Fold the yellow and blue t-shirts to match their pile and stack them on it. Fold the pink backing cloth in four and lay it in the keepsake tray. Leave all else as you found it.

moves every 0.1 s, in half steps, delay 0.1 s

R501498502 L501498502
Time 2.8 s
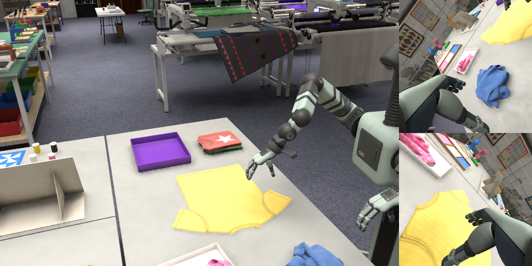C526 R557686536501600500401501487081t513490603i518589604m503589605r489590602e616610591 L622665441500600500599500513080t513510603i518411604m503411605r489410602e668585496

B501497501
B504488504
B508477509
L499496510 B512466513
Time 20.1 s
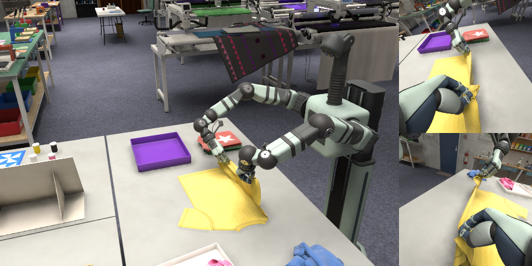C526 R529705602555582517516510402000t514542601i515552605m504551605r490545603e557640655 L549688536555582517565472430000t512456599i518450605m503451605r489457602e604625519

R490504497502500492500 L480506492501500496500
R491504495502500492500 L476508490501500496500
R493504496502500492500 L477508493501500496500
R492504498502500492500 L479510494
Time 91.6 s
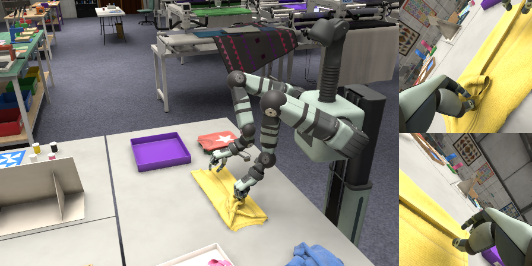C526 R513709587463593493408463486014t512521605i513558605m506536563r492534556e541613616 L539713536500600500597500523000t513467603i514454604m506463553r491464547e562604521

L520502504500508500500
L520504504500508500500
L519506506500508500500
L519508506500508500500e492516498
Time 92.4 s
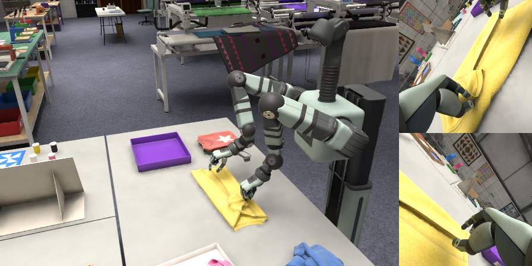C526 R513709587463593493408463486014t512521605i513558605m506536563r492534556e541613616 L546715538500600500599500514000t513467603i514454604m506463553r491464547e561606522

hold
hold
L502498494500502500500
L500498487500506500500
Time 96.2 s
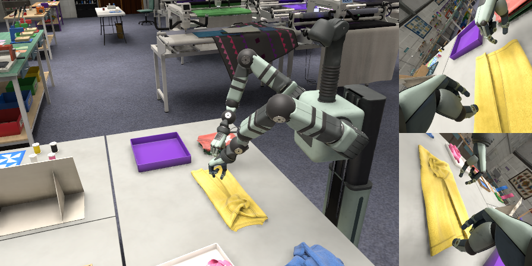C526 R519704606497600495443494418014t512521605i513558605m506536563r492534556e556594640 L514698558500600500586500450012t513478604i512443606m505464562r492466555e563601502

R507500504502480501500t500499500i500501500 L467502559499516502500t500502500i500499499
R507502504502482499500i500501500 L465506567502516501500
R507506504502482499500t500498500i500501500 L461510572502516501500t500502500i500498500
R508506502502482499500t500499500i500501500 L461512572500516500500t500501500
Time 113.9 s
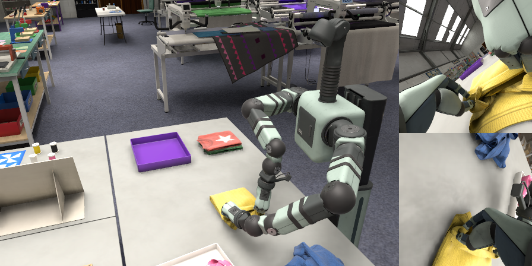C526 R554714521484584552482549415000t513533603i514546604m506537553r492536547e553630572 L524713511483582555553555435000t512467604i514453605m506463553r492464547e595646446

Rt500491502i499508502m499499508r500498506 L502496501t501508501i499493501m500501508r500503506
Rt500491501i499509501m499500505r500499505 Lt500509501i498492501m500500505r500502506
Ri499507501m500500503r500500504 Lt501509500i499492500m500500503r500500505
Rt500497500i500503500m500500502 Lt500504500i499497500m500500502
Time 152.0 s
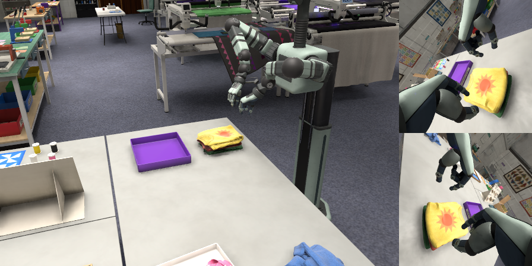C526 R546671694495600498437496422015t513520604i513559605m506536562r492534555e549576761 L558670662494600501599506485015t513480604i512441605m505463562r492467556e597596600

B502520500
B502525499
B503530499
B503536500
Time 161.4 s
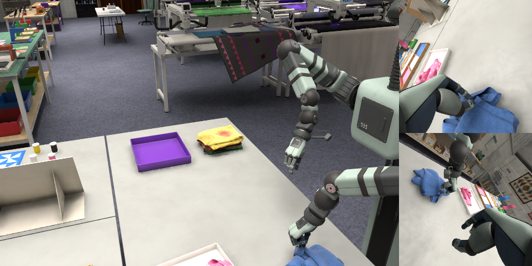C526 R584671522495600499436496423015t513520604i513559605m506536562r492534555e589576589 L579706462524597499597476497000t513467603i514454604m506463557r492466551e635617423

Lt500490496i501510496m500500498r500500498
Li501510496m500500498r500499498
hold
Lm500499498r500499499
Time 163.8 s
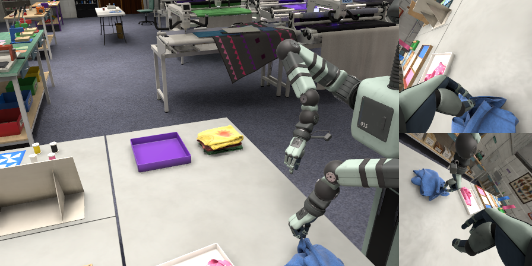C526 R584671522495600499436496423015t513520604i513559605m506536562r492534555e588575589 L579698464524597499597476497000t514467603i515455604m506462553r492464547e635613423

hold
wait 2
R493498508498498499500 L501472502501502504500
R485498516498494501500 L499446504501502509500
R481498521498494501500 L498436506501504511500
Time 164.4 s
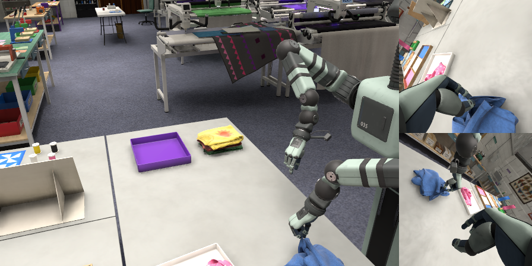C526 R584671522495600498436496423015t513520604i513559605m506536562r492534555e588576591 L579696464523597499597477496000t514467603i515455604m506462553r492464547e636612422

R481496521498494499500 L500436506501504511500
R482494518498494499500 L501438504501504511500
R483494516498494501500 L501440504501504511500e514480494
R483494516498494501500 L498440506501504511500e514482494
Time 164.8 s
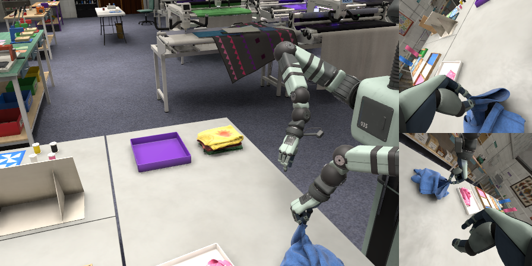C526 R579670526495600496440494420015t513520604i513559605m506536562r492534555e589580602 L578682465515599499599485493000t514467603i515455604m506462553r492464547e640605420

R483494516496494499500 L498440508501504509500e514478496
R485494516498494499500 L498438508501504511500e513476498
R485494514498494499500 L500440508501502511500
R484494512498494501500 L500440508501504511500
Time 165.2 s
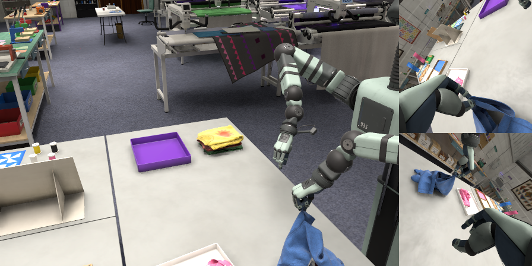C526 R575669529496600494444493418015t513520604i513559605m506536562r492534555e591584611 L577670466507600500599493490000t514467603i515455604m506462553r492464547e644600418

R484494512498494501500 L500442506501504511500
R484494512496492501500 L498442508501504511500
R483494514493492502500 L495440511502504513500
R485494514493492504500 L496440513504504516500
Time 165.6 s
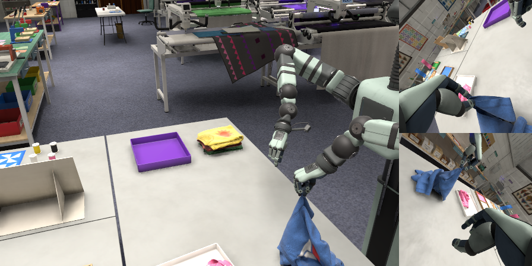C526 R571668532495600492448491415015t513520604i513559605m506536562r492534555e593586617 L576657468498600500599502488000t514467603i515454604m506462553r492464547e648595418

R484492512492492506500 L496438513503504518500
R486492510493492504500 L494440513503504518500e512494495
R486492510493494504500 L494442513504506516500
R484494512493494504500 L496442513504506516500
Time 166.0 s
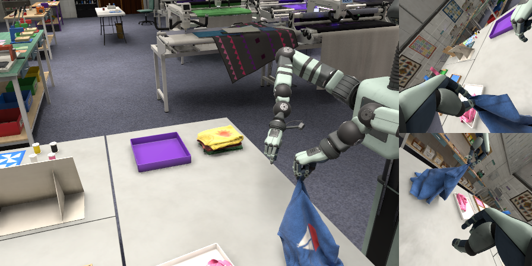C526 R567667534493599486454484413015t513520604i513559605m506536562r492534555e595591624 L574643471485599503598515485000t514467603i515454604m506462553r492464547e651591417

R484494512493492502500 L495440515504504516500
R484494512493492504500 L495440515504504516500
R486492510493492504500 L493440515504504516500
R487492509493492504500 L494440513503504518500
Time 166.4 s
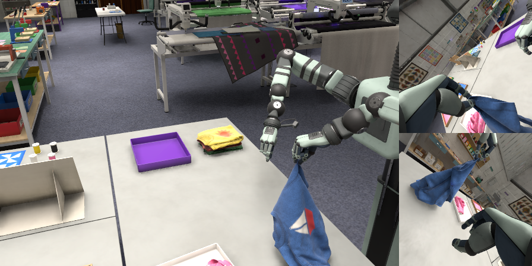C526 R563665536492598480459478411015t513520604i513559605m506536562r492534555e598594629 L572631474474596506595526481000t514467603i515454604m506462553r492464547e654588417

R488492507491492503500 L495440511503504518500
R490492505493492504500 L495444509504504516500
R490492505493494504500 L495444509504504516500e502500499
R491492503491494503500 L497444510503504518500
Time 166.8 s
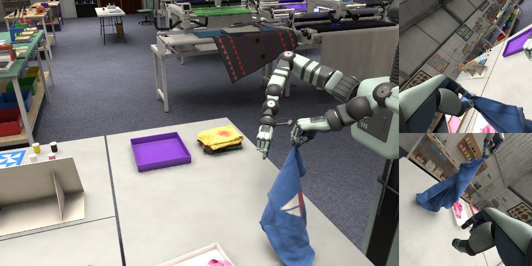C526 R560664538490596473466472410015t513520604i513559605m506536562r492534555e600597632 L570618476463592509590538479000t514467603i515454604m506462553r492464547e657586417

R491494503491494503500 L500444508503506518500
R493494504491494503500 L500442506505506516500
R494494505493494502500 L498444506505504516500
R495494503493494502500 L496446505505504518500
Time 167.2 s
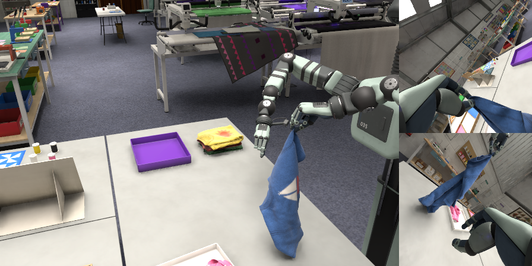C526 R557663538489594466471465411015t513520604i513559605m506536562r492534555e601599633 L569606478452587514584550477000t514466603i515454604m506462553r492464547e659585416

R495494503491494503500 L496444505505504518500
R493492502491494503500 L496446505505504516500
R495492503491494501500 L496448505505506516500
R495494503491494501500 L495446503505506516500
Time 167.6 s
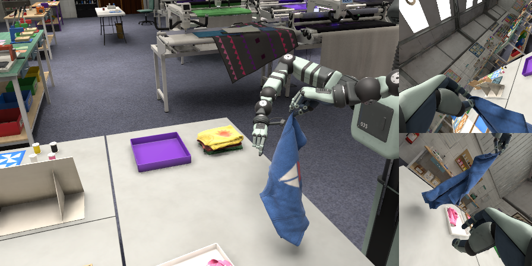C526 R555661538489591460476459412015t513520604i513559605m506536562r492534555e601601634 L567594479442579518576561477000t514466603i515454604m506462553r492464547e660585416

R498494501491494503500 L496446501505504516500
R498494501491494503500 L496446501505504518500
R498494501493494504500 L497448503505504518500e494508498
R500496500495496503500 L499468502
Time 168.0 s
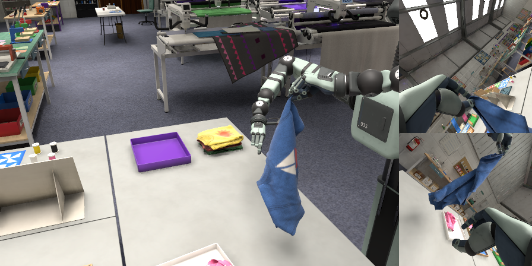C526 R554660539490588454480452414015t513520604i513559605m506536562r492534555e601603635 L565582480433570523566571477000t514466603i515454604m506462553r492464547e661584416

hold
hold
R502498501
L504498499502500501500
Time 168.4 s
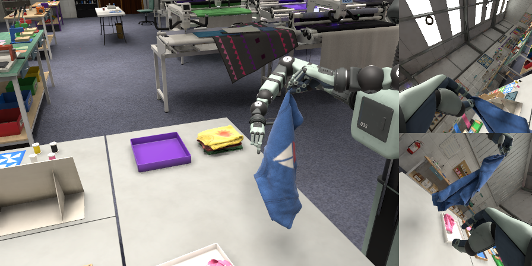C526 R553660538490587451482450415015t513520604i513559605m506536562r492534555e601603635 L565578480430567525563574477000t514466603i515454604m506462553r492464547e660585416

hold
R502498499
hold
R502498499
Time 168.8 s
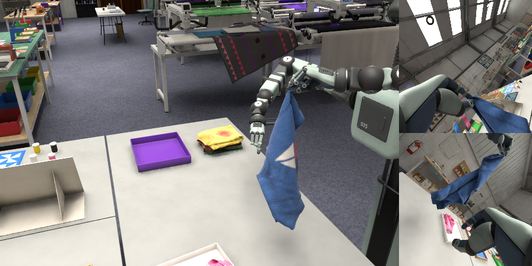C526 R553660539490587451482450415015t513520604i513559605m506536562r492534555e601603635 L565578480430567525563574478000t514466603i515454604m506462553r492464547e661585415

hold
hold
hold
hold
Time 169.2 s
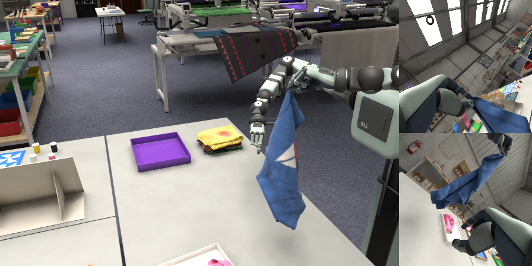C526 R553660538490587451482450415015t513520604i513559605m506536562r492534555e601603635 L565578480430567525563574478000t514466603i515454604m506462553r492464547e661585415

hold
hold
hold
hold
hold
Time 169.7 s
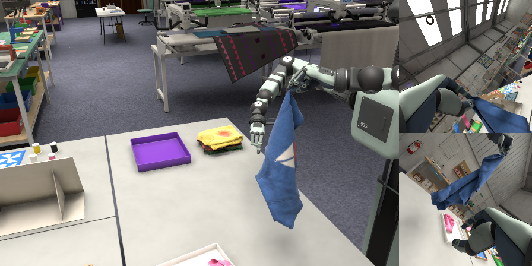C526 R553660538490587451482450415015t513520604i513559605m506536562r492534555e601603635 L565578480430567525563574478000t514466603i515454604m506462553r492464547e661585415

hold
hold
hold
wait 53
R517492493501494509500
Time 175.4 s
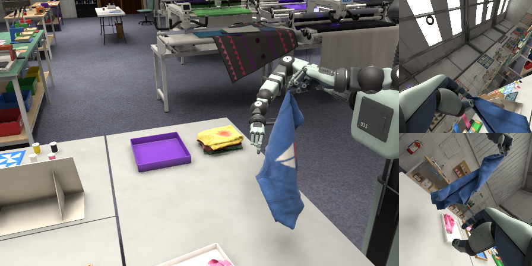C526 R553660538490587451482450415015t513520604i513559605m506536562r492534555e601603635 L565578480430567525563574478000t514466603i515454604m506462553r492464547e661585415

R532484485502488520500
R539482483503484526500
R537484482503484526500
R535486481503486524500
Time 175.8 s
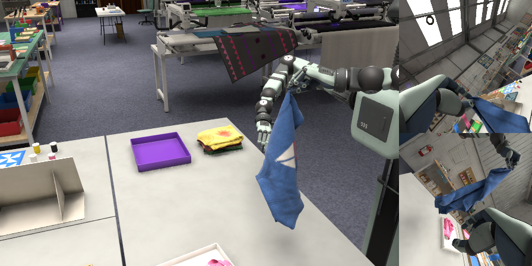C526 R559657535482585451498450413015t513520604i513559605m506536562r492534555e602602636 L565578480430567525563574478000t514466603i515454604m506462553r492464547e661585415

R531486480503486524500
R529486480503484526500
R527486479503484526500
R524486476503484526500e492498493
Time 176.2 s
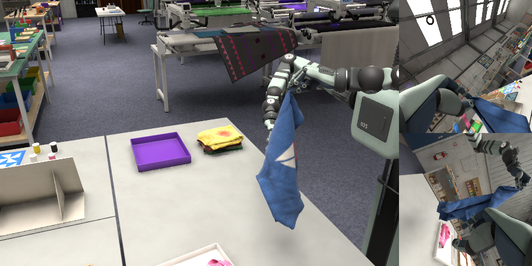C526 R565654531471582450517453413015t513520604i513559605m506536562r492534555e602601636 L565578480430567525563574478000t514466603i515454604m506462553r492464547e661585415

R522488475503484524500e488494486
R520490475503486524500
R517490472501486525500 L502498501
R515490471501484525500
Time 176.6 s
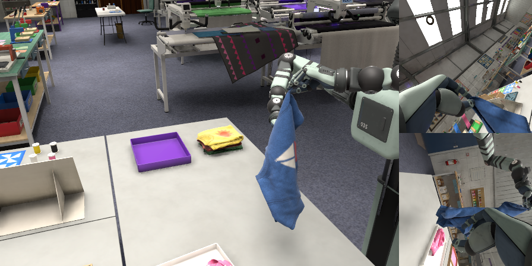C526 R569651525462577448535460415015t513520604i513559605m506536562r492534555e600599633 L565578480430567525563574478000t514466603i515454604m506462553r492464547e660585416

R514492475503484524500t500501500i500499500
R514492475503486524500t500504499i500497499
R515492473503486526500t500501500i500499500
R513492472503484526500t500502500i500498500
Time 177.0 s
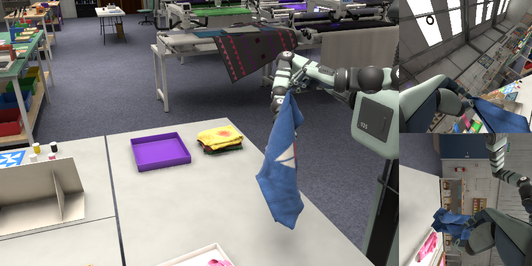C526 R571649519454570445551470420012t513522604i513557605m506536562r492534555e597596629 L565578480430567525563574478000t514466603i515454604m506462553r492464547e660585416

R511492472503484524500t501506499i501495499m500500498r500500499
R509494471503486524500t500499500i500501500m499500500r500500501
R509494471503486526500t500498501i500501501
R507496471501486525500r500500501
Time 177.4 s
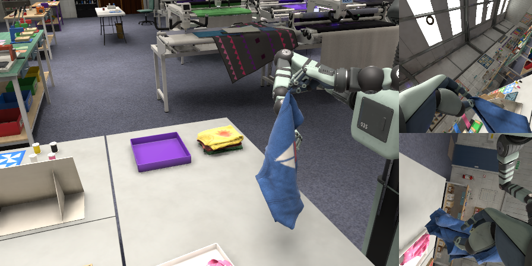C526 R573648512448561440565483426010t513524604i513556605m505536561r492534555e594593623 L565578480430567525563574478000t514466603i515454604m506462553r492464547e660585416

R505496470501484523500m500500501
R503496470503484524500
R501498471503486524500t500501500
R501498484502492515500
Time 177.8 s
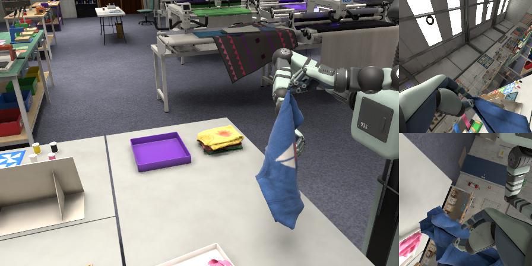C526 R574647505445552435575497434013t513521605i513557606m505536562r492534556e590590615 L565578480430567525563574478000t514466603i515454604m506462553r492464547e660585416

R501498496
hold
hold
hold
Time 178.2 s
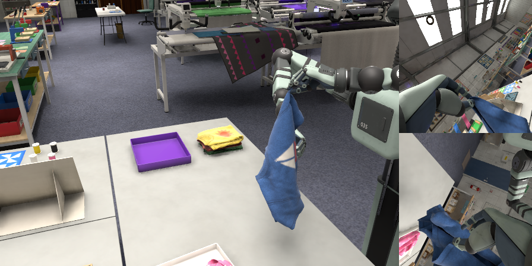C526 R573647504444550434577500436012t513522605i513557606m505536562r492534556e589589613 L565578480430567525563574478000t514466603i515454604m506462553r492464547e660585416

hold
hold
R501500502
hold
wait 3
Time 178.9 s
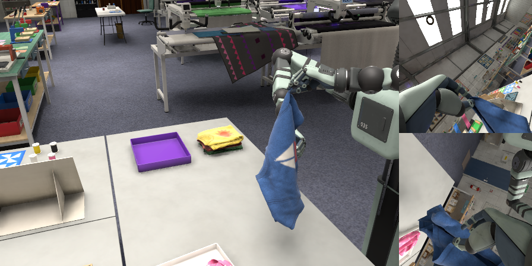C526 R573647504444550434576500436012t513522605i513557606m505536562r492534556e589589613 L565578480430567525563574478000t514466603i515454604m506462553r492464547e660585416

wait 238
R494498486500502500500t500499500
R485498473500506500500
R483500468500506500500i500501500
R486500471500506500500
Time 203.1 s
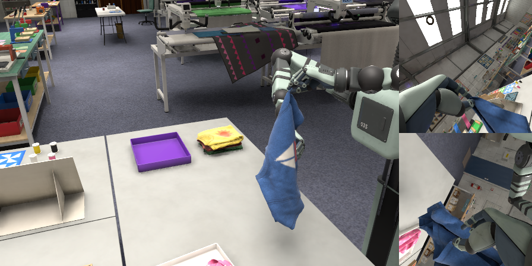C526 R571647500443551436575500434012t513522605i513557606m505536562r492534556e588588610 L565578480430567525563574478000t514466603i515454604m506462553r492464547e660585416

R486498477500506500500e487506473
R485498481499506502500
R486498483
R486498485
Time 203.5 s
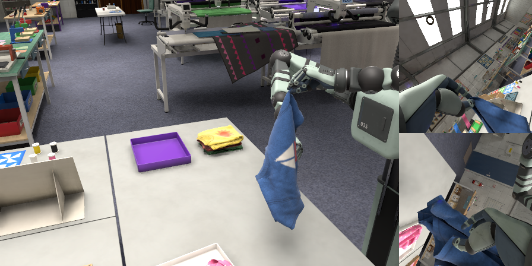C526 R567647495440550438572500431013t513521605i513558606m505536562r492534556e585589604 L565578480430567525563574478000t514466603i515454604m506462553r492464547e660585416

R485498487
R486498490
R488500490
R488500492
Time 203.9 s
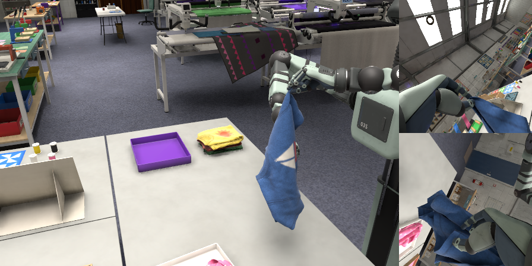C526 R564647491440550438572500431013t513521605i513558606m505536562r492534556e584589600 L565578480430567525563574478000t514466603i515454604m506462553r492464547e660585416

R487500494
R489498495
R495498496
hold
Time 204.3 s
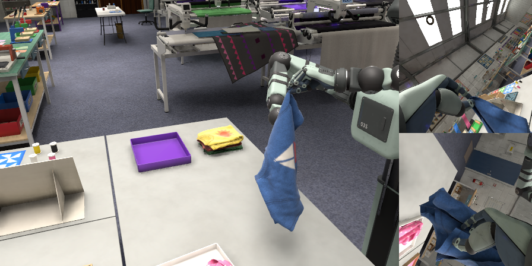C526 R561647490440550438572501431013t513521605i513558606m505536562r492534556e583589598 L565578480430567525563574478000t514466603i515454604m506462553r492464547e660585416

hold
hold
hold
hold
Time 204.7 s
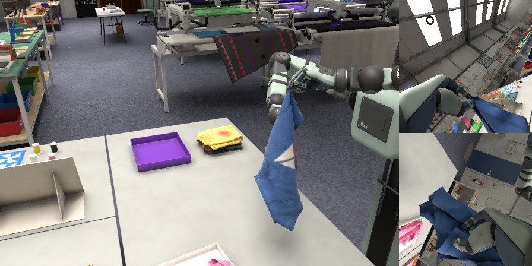C526 R561647490440550438572500431013t513521605i513558606m505536562r492534556e583589598 L565578480430567525563574478000t514466603i515454604m506462553r492464547e660585416

hold
hold
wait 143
R500500500t500501500i500498500
R496502499t500503500i500497500
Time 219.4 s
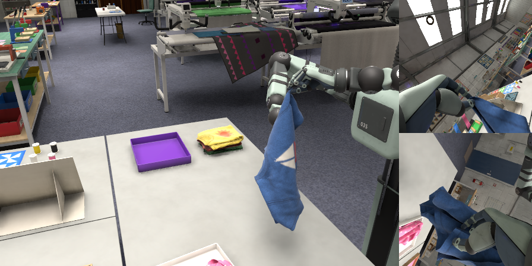C526 R561647490440550438572500431013t513521605i513558606m505536562r492534556e583589598 L565578480430567525563574478000t514466603i515454604m506462553r492464547e660585416

R495500496t500506499i500494499r500500499
R497500497t501512497i501489497m500500498r500500497
Rt501511497i501489497m500500497
Rt500505499i500495499
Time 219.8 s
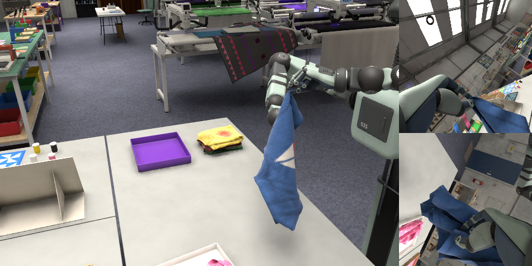C526 R559647489440550438572500431000t513530603i514549604m505536561r492534554e583590597 L565578480430567525563574478000t514466603i515454604m506462553r492464547e660585416

Rt500502500m500500497r500500498
R502498501t500503499i501497499r500500498
R500498500t500505499i501495499m500500497r500500498
Rt500508497i501492497r500500498
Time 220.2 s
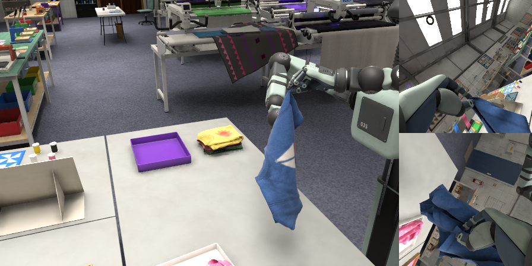C526 R559647489440550438572500431000t514533603i514546604m505536558r492534552e583590597 L565578480430567525563574478000t514466603i515454604m506462553r492464547e660585416

R500498500t500509497i501492497m500500497r500500498
Ri501492497r500500498
Rm500500498r500501498
R502500501t501510497i502491497m500501498
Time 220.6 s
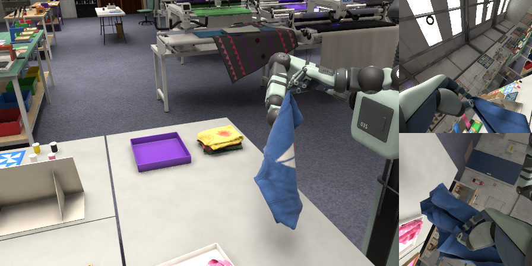C526 R559647488440550438572500431000t514533603i514546604m505537555r492534549e583590596 L565578480430567525563574478000t514466603i515454604m506462553r492464547e660585416

Rr500501498
Rr500501499
Rt500511496i501490496r500501499
Rm500500499
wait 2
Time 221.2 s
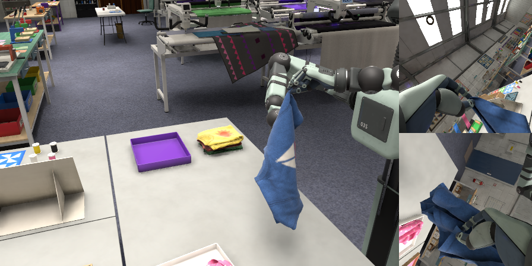C526 R559647488440550438572500431000t513533603i514546604m505538553r492536547e583590596 L565578480430567525563574478000t514466603i515454604m506462553r492464547e660585416

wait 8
R504496514
R506496529
R506496535
R504494535
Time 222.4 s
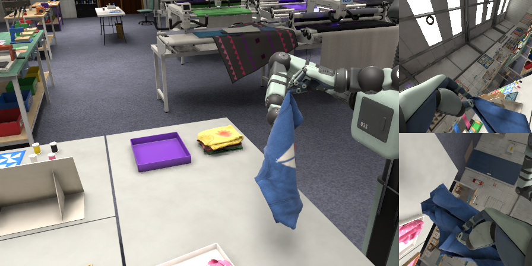C526 R559647491440550438572501431000t513533603i514546604m505538552r492536547e583590599 L565578480430567525563574478000t514466603i515454604m506462553r492464547e660585416

R504494535
R505494533
R504496520
hold
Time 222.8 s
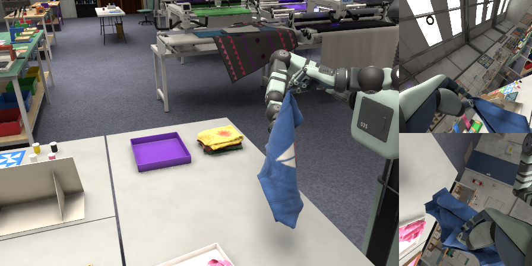C526 R560646498440550438572500431000t513533603i514546604m505538552r492536547e586589606 L565578480430567525563574478000t514466603i515454604m506462553r492464547e660585416

hold
hold
hold
hold
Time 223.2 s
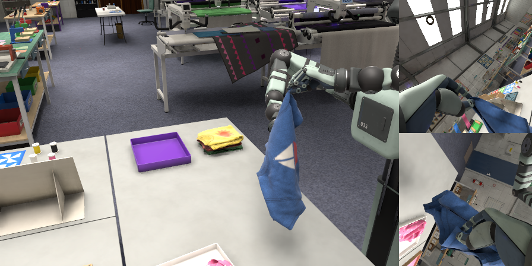C526 R560646499440550438572500431000t513533603i514546604m505538552r492536547e586589606 L565578480430567525563574478000t514466603i515454604m506462553r492464547e660585416

hold
hold
hold
hold
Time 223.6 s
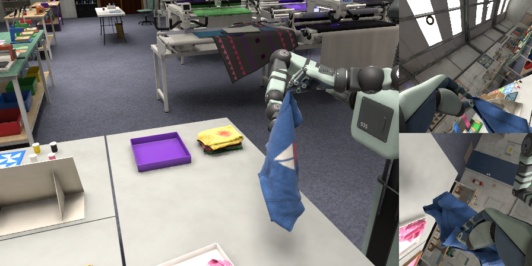C526 R560646499440550438572500431000t513533603i514546604m505538552r492536547e586589606 L565578480430567525563574478000t514466603i515454604m506462553r492464547e660585416

hold
hold
hold
hold
